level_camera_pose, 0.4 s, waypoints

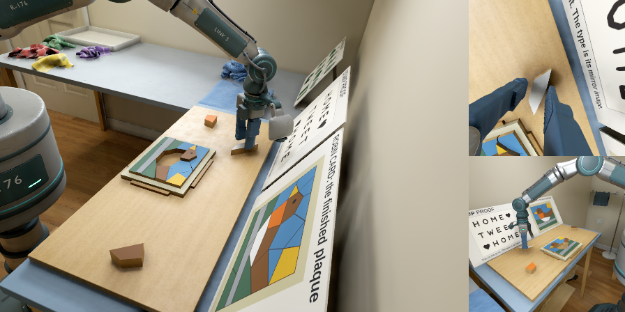R 89 501 775, 0 100 0, 52 0 -85, 35. Camera 554, 5 58 81, 100 -9 0
R522625444500600500552500415035

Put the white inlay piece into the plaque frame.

R522629444
